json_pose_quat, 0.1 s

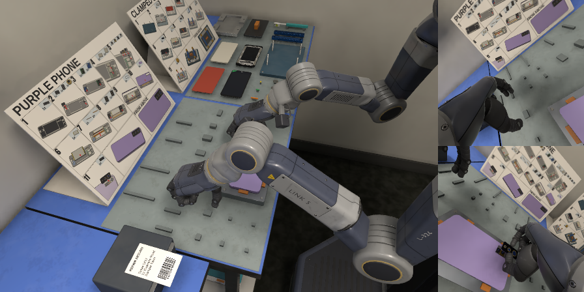R 477 -64 36, 4 0 -100, 100 3 4, 7, tips 18 30 107, 18 62 109, 6 44 66, -10 41 60, -21 40 54. L 529 162 59, -1 0 -100, -100 0 1, 62, tips 15 -9 125, 23 -85 125, 6 -86 126, -10 -40 66, -22 -39 60. Base. Camera 346 537 636, 23 -67 -71, -95 -30 -3
{"right": {"position": [0.477, -0.064, 0.036], "rotation": [0.013, 0.698, 0.716, 0.014], "gripper": 0.007, "thumb": [0.018, 0.030, 0.107], "index": [0.018, 0.062, 0.109], "middle": [0.006, 0.044, 0.066], "ring": [-0.010, 0.041, 0.060], "little": [-0.021, 0.040, 0.054]}, "left": {"position": [0.529, 0.162, 0.059], "rotation": [0.002, 0.708, -0.707, -0.004], "gripper": 0.062, "thumb": [0.015, -0.009, 0.125], "index": [0.023, -0.085, 0.125], "middle": [0.006, -0.086, 0.126], "ring": [-0.010, -0.040, 0.066], "little": [-0.022, -0.039, 0.060]}, "base": [0.000, 0.000, 0.000]}

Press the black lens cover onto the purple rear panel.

{"right": {"position": [0.470, -0.056, 0.030], "rotation": [0.012, 0.698, 0.716, 0.014], "gripper": 0.000, "thumb": [0.018, 0.034, 0.105], "index": [0.018, 0.057, 0.107], "middle": [0.006, 0.044, 0.067]}, "left": {"position": [0.530, 0.161, 0.059], "index": [0.023, -0.086, 0.125], "little": [-0.021, -0.039, 0.060]}}
